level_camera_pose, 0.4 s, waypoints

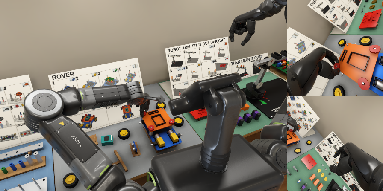R 387 348 768, 0 100 0, -67 0 74, 17, tips 15 24 124, 15 69 126, 6 44 74, -10 40 66, -21 40 59. L 2 657 662, -1 100 -1, -25 -1 -97, 17, tips 15 -29 124, 24 -61 125, 6 -61 125, -10 -42 56, -22 -42 51. Base. Camera 758, 0 64 77, 100 0 0
R597587442500600500433500574017t500500500i500500500m500500500r500500500l500500500 L501664415499600499475499403017t500500500i500500500m500500500r500500500l500500500 B500500500

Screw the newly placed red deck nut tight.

R597587442500600500433500574018t500500501i500499500l500500501 L500664416500600500423500436003t500488497i499502499m500504498r501500500l501501501
